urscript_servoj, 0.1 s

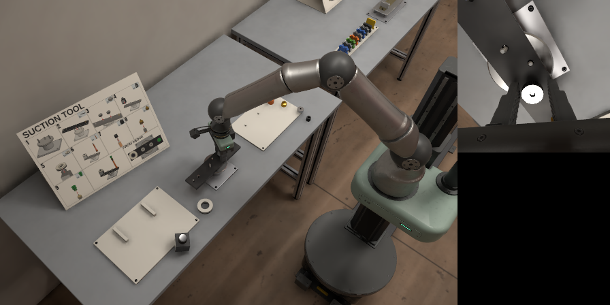R joints 62 42 4 88 -4 50 150, 338 -498 78, 0 0 -100, -44 -90 0, 34. Torso joints 493. Base. Camera 971 69 1249, -45 -38 -81, -66 75 1
servoj([1.0810, 0.7249, 0.0757, 1.5442, -0.0727, 0.8748, 2.6152])
rq_move(177)
set_torso([0.493])
set_base([0.000, 0.000, 0.0000])

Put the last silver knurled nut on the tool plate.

servoj([1.0825, 0.7132, 0.0763, 1.5467, -0.0718, 0.8838, 2.6089])
rq_move(163)
set_base([0.000, 0.000, 0.0001])
